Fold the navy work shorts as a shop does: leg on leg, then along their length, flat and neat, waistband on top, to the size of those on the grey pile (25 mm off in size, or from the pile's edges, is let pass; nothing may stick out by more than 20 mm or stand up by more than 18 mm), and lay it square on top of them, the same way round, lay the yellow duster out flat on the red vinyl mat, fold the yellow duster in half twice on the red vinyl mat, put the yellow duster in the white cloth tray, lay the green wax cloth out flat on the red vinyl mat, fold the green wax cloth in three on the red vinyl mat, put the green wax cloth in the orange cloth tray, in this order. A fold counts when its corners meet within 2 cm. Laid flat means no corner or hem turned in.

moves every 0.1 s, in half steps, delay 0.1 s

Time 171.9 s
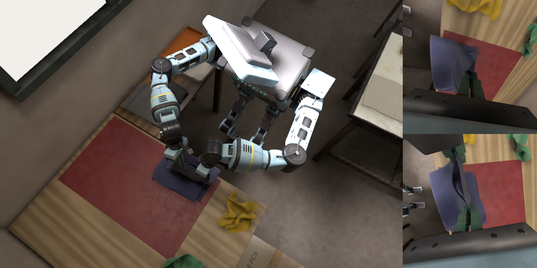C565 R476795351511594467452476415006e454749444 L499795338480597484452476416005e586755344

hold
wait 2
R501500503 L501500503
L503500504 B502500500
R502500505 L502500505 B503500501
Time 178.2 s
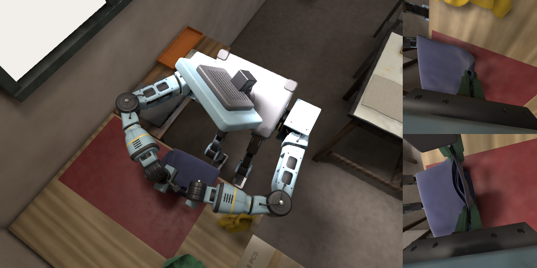C565 R468818332529596499453513412006e421758402 L492819319498599516453513413005e570771303

R488550468518500489500 L487546470518500492500
R490550469519500490500 L489548471519500490500
R491548472521500491500e548532447 L490548474520498488500
R491538479517500491500 L490540481517498491500
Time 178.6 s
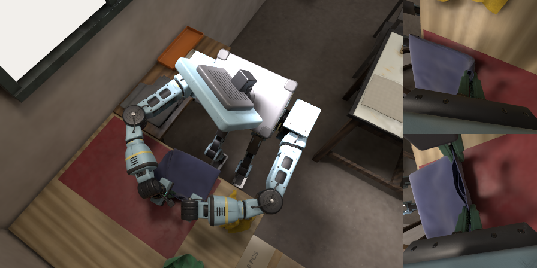C565 R465829325536592513456529415006e428767392 L489829312505595530455529415005e563776306

R493528487511500492500 L493528487510500494500
R497516496506500497500 L498516495506500497500
hold
R500500500
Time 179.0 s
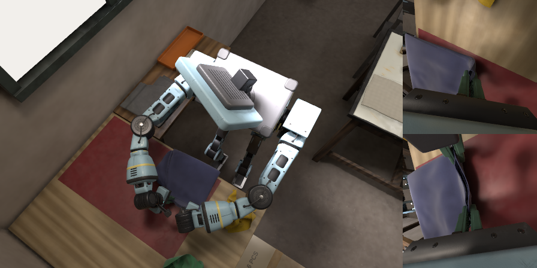C565 R464835321541589522458539418006e435772385 L488836309510592539458539418005e556779311

hold
hold
hold
R497502496503500499500 L498500495501500498500
R495502493 L496504491502500497500
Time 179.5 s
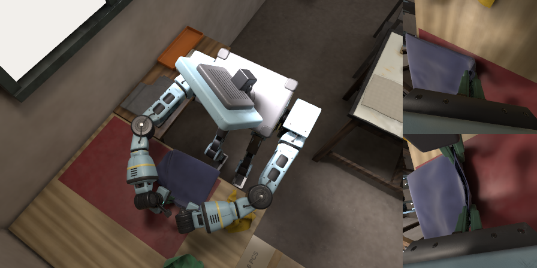C565 R464835321541589522458539418006e435771385 L488836309510591539458540418005e556779311

R492506486505500498500 L494508485505500496500
R491508483508500498500 L494508483506500497500
R494506485506500497500 L494506485504500497500
R496504491504500497500 L495504488502500497500
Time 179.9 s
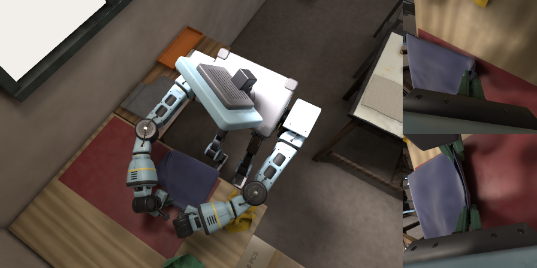C565 R462837319542587525458543420006e441773381 L487837307512590543459544420005e550779315

R497502496
hold
hold
hold
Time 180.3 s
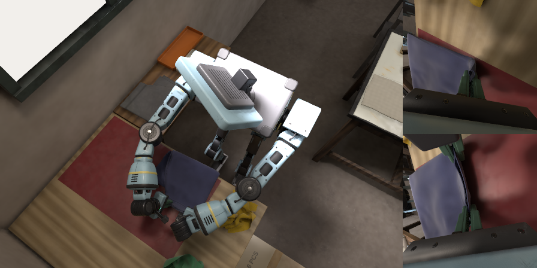C565 R462837318543586527459545421006e444774378 L486837305514589543459545420005e546778319

R498502499500500500516 L500500500500500500517
hold
hold
hold
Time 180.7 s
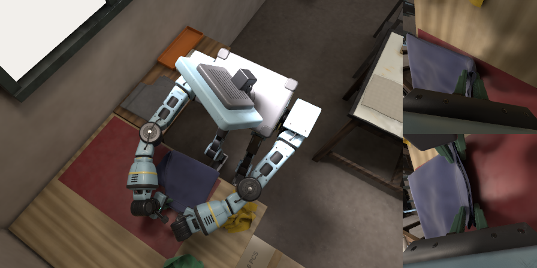C565 R462837318543586527459545421022e444774378 L487837305514589543459545420022e546778319

hold
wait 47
R497488489499500502506 L492490489499500502506
R493476480496500503516 L487480479497500505516
R492468482491500504500 L487470482492500507500
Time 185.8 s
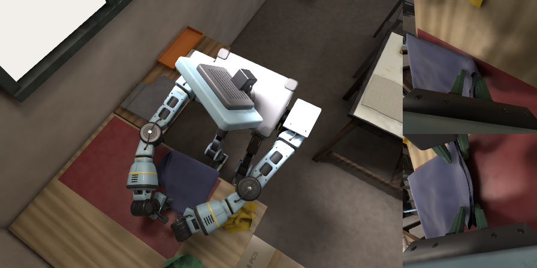C565 R461836317543586527459545421028e445774378 L486836304513589543459545420028e544777320

R492464489487500507500 L492464489487500507500
R495460493484500507508 L496460491484500507508
R498454495481500510500e456456533 L498454495481500510500
R498446499476500514506 L499444497476500514506
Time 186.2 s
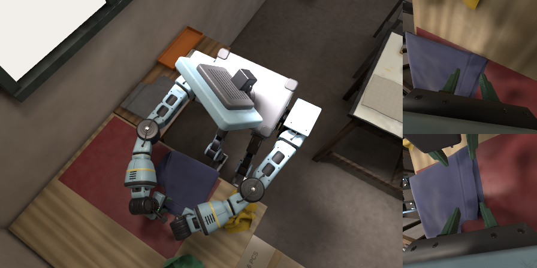C565 R460829314539590519457536417046e441769380 L484829301509593535457535417046e549773315

R502442505473500515500 L503442502473500515500
R501444510472500514505 L508444507472502517505
R499446522472502514500 L519448511472502517500
R496448537472502514504 L531450515473502515504
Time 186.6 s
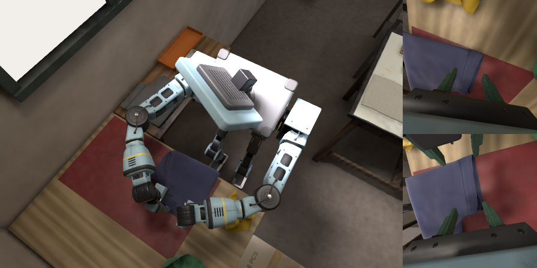C565 R460817315529596500454514412057e430758390 L485817301498599516454513412057e562767306

R495454550472500514500e451460580 L540452518474502513500
R495462559475500511503 L546460521477502512503
R492466564478500511500 L550466521477502512500
R492470564480500512500 L552470522478502511500
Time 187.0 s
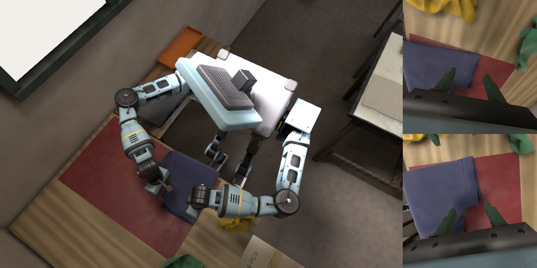C565 R459806325518596479453490412064e419750407 L493807305487599496453490412064e576761300

R494478556485502510500 L544478520484500507500
R494484543490500506500 L532484516490500506500
R495492525494500503500 L520492509494500503500e522486498
R498498508497500501505 L508498502497500501505
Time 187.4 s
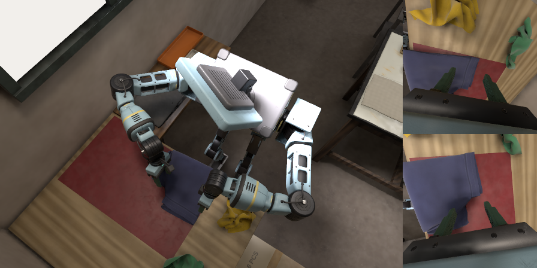C565 R457801337511594467454475415064e414748423 L503801309480596483454475415064e587758298

hold
R500504500503500499497 L500506500501500498497
hold
R500498500
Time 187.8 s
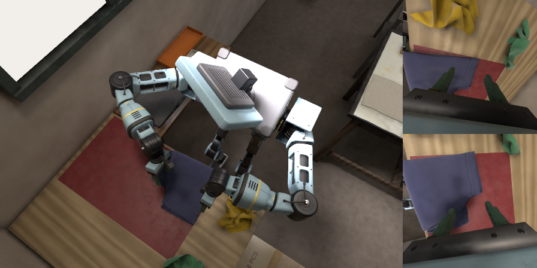C565 R457801338511593466454475415066e413747424 L503801310480596481454474415066e588757298

hold
hold
hold
B495500500
B484500499
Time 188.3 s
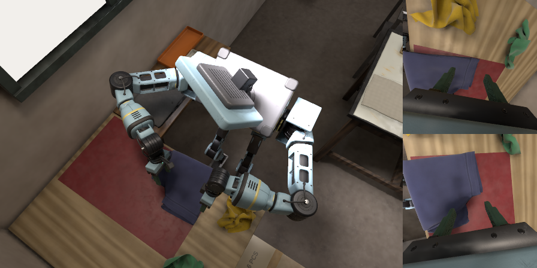C565 R457801338511593466454475415066e413747424 L503801310480596481454474415066e588757298

B470501498
B456501497
B447501496
B442501496
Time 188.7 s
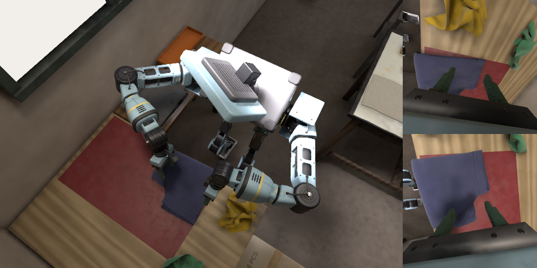C565 R462801348511594467453475415066e420747434 L509801319480596482453474415066e594757308

B441501496
B444501497
B452501497
B462501497
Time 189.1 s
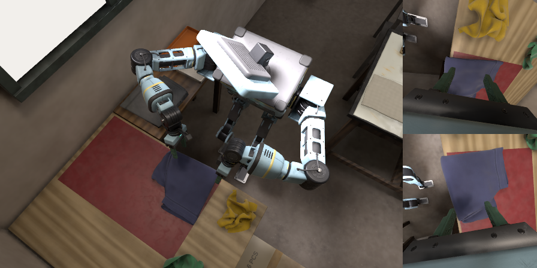C565 R476800371510593466452475416066e433747458 L522801342479596481453474416066e606757329

R496504495500500500500 B474500498
B489500499
hold
hold
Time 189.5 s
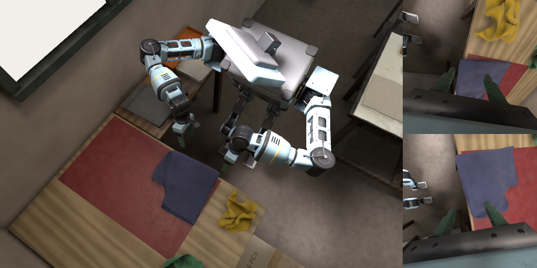C565 R482800383510593465452474416066e440747469 L528801353479596481452473416066e612757339

hold
hold
hold
hold
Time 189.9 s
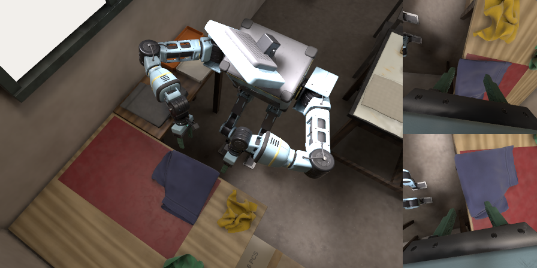C565 R481801381510593466452474416066e440747469 L527801352479596482452474416066e612757338

hold
hold
hold
R497508501494500503503
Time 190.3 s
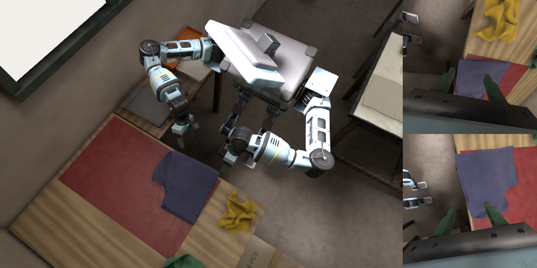C565 R481801382510593466452474416066e440747469 L527801352479596482452474416066e612757339

R495518502489500508496
R491528504482500511500
R491532504476500514497
R490534506475500516500
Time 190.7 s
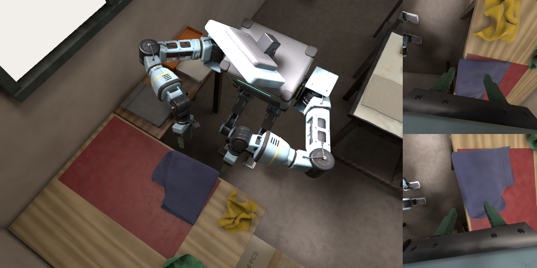C565 R480804382505591458453465419062e439750472 L527801352479596482452474416066e612757339

R490534506474500518497
R492536507472500517500
R493536508473500515500
R494534506475500516500
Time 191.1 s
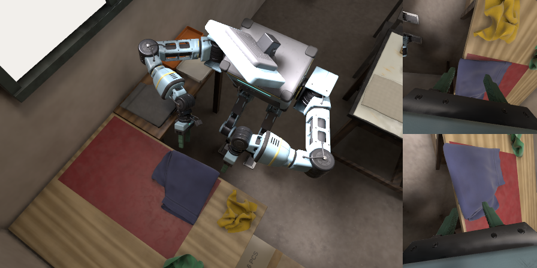C565 R478812383495581441459444428056e437756478 L527801352479596482452474416066e612757339

R494534506475502516500
R495534509474502518500e499542518
R497534510474502518503
R499534511472504517500
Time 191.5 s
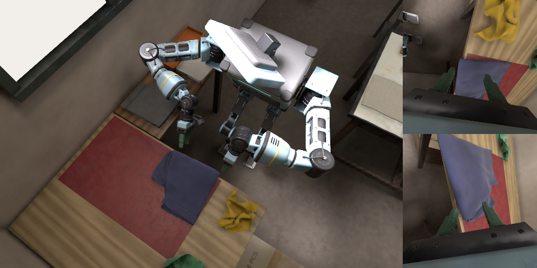C565 R477820385485567427466427440056e436765482 L527801352479596482452474416066e612756339

R499534511472504517500
R500532512474502518496
R502532513475502516500
R503526511479502513500e506538501
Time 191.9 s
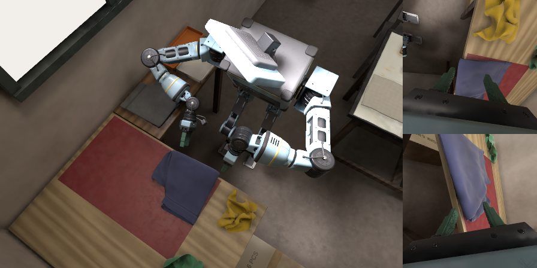C565 R477827387476549416475413457057e437777485 L527801352479596482452474416066e612756339

R502518508485502510500
R501508503493502505500
R500502500
hold
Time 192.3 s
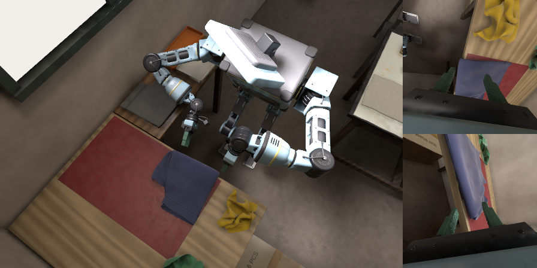C565 R477831389472537411480407467055e439783485 L527801352479596482452474416066e612757339

hold
hold
L499502502
L497504505503500502500
L493506512507502504500
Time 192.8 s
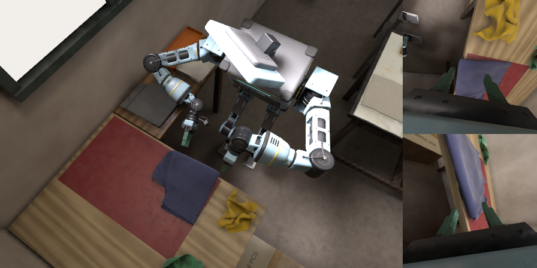C565 R477831389472537411480407468055e439783485 L527801353479596482452474416066e612757339

L490508517509502505500e500500500
L486510524510502506500
L484512532514502508500e497504501
L480514539520502509500e500506500
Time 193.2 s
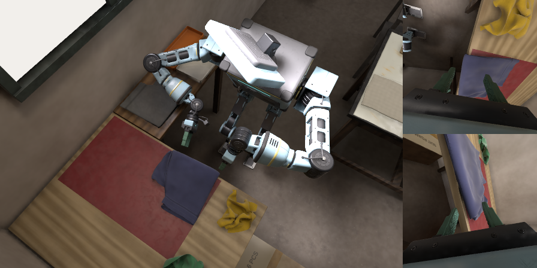C565 R477831389472537411480407468055e439783485 L525803357475596490452478415066e611758339

L477514545524502511500e497506501
L476514551525502512500e498510499
L475512557529502514500e498512499
L472510562532500516500e500514500
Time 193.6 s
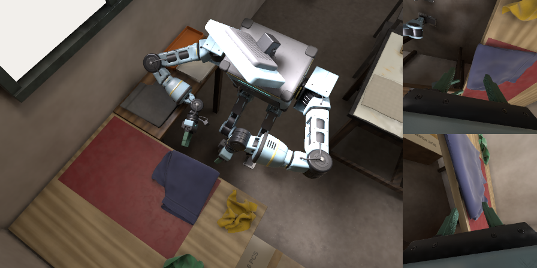C565 R477832389472537412480408467055e439783485 L520807368467594507452490413066e611759339

L471504564534498517500e500514500
L469502568537496516500e498514499
L471498568541494516500e498518499
L469488568543492517500e500516500
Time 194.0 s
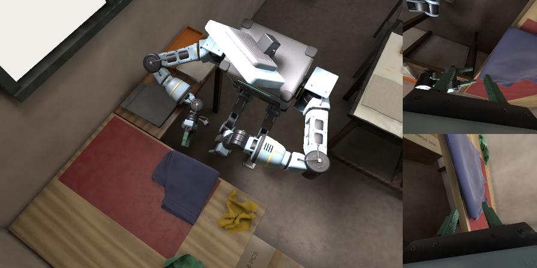C565 R477832389472537412480408467055e439784485 L513808382456584531454508412066e610762339

R500498500 L468482565546490516500e499518502
L468478562549488516500e499520502
L467476555550484517500e500520500
L466470548553480516500e500520500
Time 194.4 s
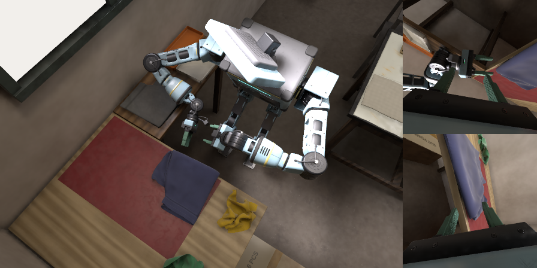C565 R477831389472537411480407468055e439783485 L506803396443563552459533415066e609766339

L466464536552478513500e499522502
L466462524552474513500e499522502
L465466513555472512500e501524503
L466468499554470510500
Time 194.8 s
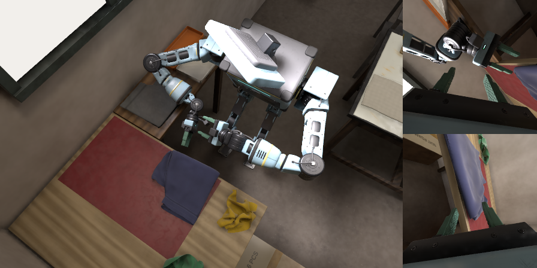C565 R477832389472537412480408467055e439783485 L498796403427533560469562428066e609770339

L467470486552466509500
L471482474552462506500
L472488468549462507500e496520503
L477496467544462507500
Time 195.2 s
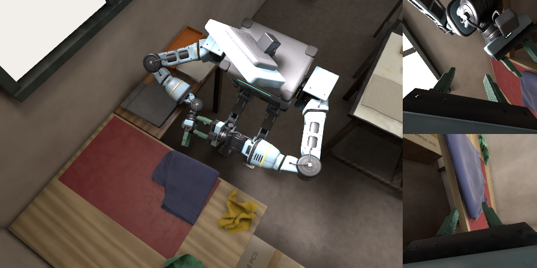C565 R477831389472537411480407467055e439783485 L491790399412507546481585450066e608774340

L486506464541462505500
L491512458537462503500
L498524455535460499500
L503532454533458498500e495526509
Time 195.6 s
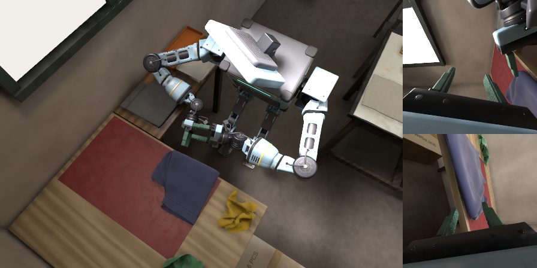C565 R477831389472537411480407468055e439783485 L488792391402494519489596474066e607780341

L508540452531458497500e493524508
L516546451528460495500e493524508
L522552453525460491500e496524507
L527550456524460490500e495522509
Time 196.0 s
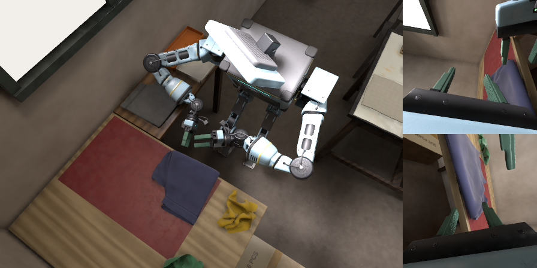C565 R477832389472537412480408467055e439783485 L491802380401497487497600495066e606786343

L531554460519462490500e495522509
L536554465518464489500e495522509
L540554470516466488500e495520509
L542550473513468489500e495518509
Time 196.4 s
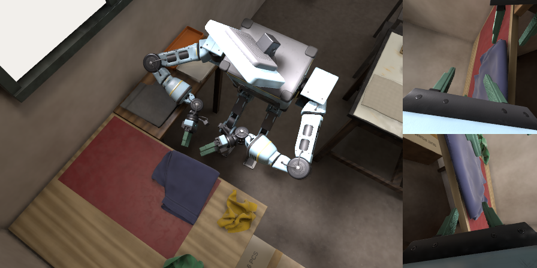C565 R477831389472537411480408467055e439783485 L499813372409508460505599511066e606791345

L543546476511468488500e495516509
L543544480510472487500
L544542483507474488500e498514508
L542536487504476489500
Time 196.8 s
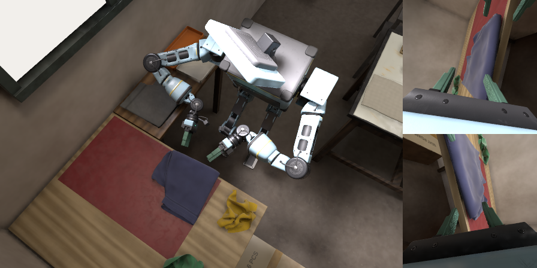C565 R477831389472537411480407468055e439783485 L508824367421520442510597520066e606795346

L535528490503480490500e495510504
L533526491505482491500
L529520493502486492500e498506503
L525516496502488492500
